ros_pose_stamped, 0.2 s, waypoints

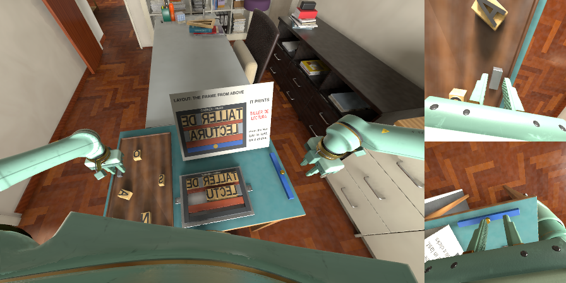R 400 -299 130, 0 0 -100, -96 -29 0, 30. L 334 442 36, 0 0 -100, -32 95 0, 29. Base. Camera 114 10 655, 56 8 -83, 13 -99 0
right_pose: {position: {x: 0.4002, y: -0.2988, z: 0.1303}, orientation: {x: -0.805, y: 0.594, z: 0.000, w: 0.000}}
right_gripper: {position: 0.0302}
left_pose: {position: {x: 0.3341, y: 0.4420, z: 0.0364}, orientation: {x: 0.164, y: -0.986, z: 0.001, w: 0.002}}
left_gripper: {position: 0.0290}
base: {forward: 0.0000, left: 0.0000, turn_left: 0.000}

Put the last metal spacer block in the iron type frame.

right_pose: {position: {x: 0.4001, y: -0.2988, z: 0.1303}, orientation: {x: -0.805, y: 0.594, z: 0.000, w: 0.001}}
left_pose: {position: {x: 0.3341, y: 0.4422, z: 0.0264}, orientation: {x: 0.164, y: -0.986, z: 0.001, w: 0.001}}
base: {forward: 0.0001, left: 0.0001, turn_left: 0.000}
